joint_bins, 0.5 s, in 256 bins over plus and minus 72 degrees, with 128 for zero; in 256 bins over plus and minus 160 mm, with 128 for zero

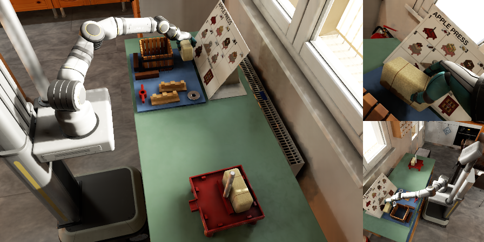R joints -73 72 -64 64 55 30 21, 575 395 113, 13 14 -98, 99 4 14, 47, tips 12 8 105, 17 68 105, 3 68 105. Torso joints 536. Base. Camera 289 -747 987, 14 61 -78, 98 -22 1

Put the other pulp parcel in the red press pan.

124 110 129 152 135 123 104 101 128 129 128 128 127 128 128 128 128 129 128 128 128
